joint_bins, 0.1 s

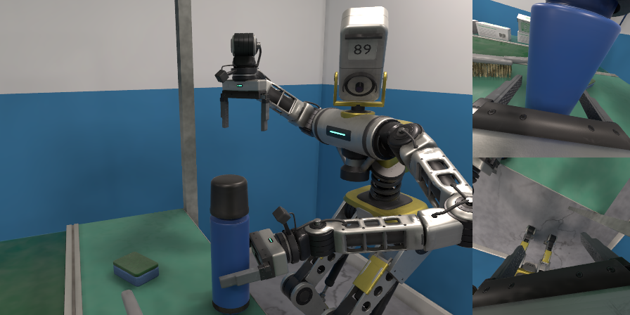R joints 121 5 -85 65 -64 109 -152, 434 7 317, 0 0 -100, 60 -80 0, 110. L joints 48 63 -63 98 -13 -20 -93, 619 304 91, 96 -21 -17, -21 -98 0, 110. Torso joints 265. Camera 854 935 476, -38 -89 -24, -92 39 -1

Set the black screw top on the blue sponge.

128 128 128 128 128 128 128 255 130 130 127 129 130 128 127 255 128
